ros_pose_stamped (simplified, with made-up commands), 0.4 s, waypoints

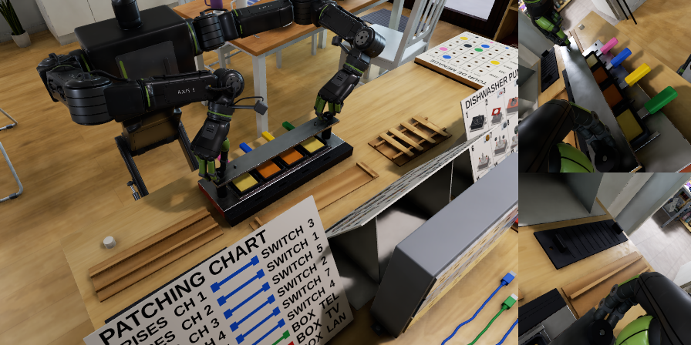R 452 22 122, 0 0 -100, 47 -88 0, 23, tips 15 27 124, 24 66 125, 6 65 124, -10 43 56, -22 42 50. L 424 403 120, 0 0 -100, -3 100 0, 23, tips 15 -29 124, 24 -66 124, 6 -68 125, -10 -43 56, -22 -42 51. Base. Camera 1068 -205 767, -61 34 -71, 53 85 -5
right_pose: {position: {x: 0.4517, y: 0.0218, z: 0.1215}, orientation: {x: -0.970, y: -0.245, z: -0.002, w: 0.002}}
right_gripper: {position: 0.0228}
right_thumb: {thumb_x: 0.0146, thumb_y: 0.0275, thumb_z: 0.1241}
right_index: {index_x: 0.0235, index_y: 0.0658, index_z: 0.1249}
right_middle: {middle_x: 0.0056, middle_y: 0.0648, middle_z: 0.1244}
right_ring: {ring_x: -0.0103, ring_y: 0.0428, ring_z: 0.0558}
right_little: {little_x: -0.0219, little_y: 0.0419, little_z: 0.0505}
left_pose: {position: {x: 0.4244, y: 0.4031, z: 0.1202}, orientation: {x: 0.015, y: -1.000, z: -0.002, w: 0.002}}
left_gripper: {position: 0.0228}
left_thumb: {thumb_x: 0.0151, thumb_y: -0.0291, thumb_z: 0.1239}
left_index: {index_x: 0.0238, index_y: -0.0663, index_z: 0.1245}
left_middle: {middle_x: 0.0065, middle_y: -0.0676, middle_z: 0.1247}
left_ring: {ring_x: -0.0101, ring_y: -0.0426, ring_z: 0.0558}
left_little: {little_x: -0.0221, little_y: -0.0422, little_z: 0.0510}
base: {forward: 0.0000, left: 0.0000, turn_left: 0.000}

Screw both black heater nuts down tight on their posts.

right_pose: {position: {x: 0.4512, y: 0.0217, z: 0.1226}, orientation: {x: -0.782, y: -0.624, z: -0.001, w: 0.002}}
right_gripper: {position: 0.0409}
right_thumb: {thumb_x: 0.0144, thumb_y: 0.0180, thumb_z: 0.1243}
right_index: {index_x: 0.0236, index_y: 0.0736, index_z: 0.1249}
right_middle: {middle_x: 0.0061, middle_y: 0.0742, middle_z: 0.1248}
right_ring: {ring_x: -0.0099, ring_y: 0.0401, ring_z: 0.0604}
right_little: {little_x: -0.0214, little_y: 0.0404, little_z: 0.0535}
left_pose: {position: {x: 0.4253, y: 0.4040, z: 0.1199}, orientation: {x: 0.425, y: -0.905, z: -0.001, w: 0.001}}
left_gripper: {position: 0.0398}
left_thumb: {thumb_x: 0.0150, thumb_y: -0.0202, thumb_z: 0.1237}
left_index: {index_x: 0.0239, index_y: -0.0759, index_z: 0.1250}
left_middle: {middle_x: 0.0065, middle_y: -0.0759, middle_z: 0.1250}
left_ring: {ring_x: -0.0101, ring_y: -0.0401, ring_z: 0.0604}
left_little: {little_x: -0.0216, little_y: -0.0412, little_z: 0.0550}
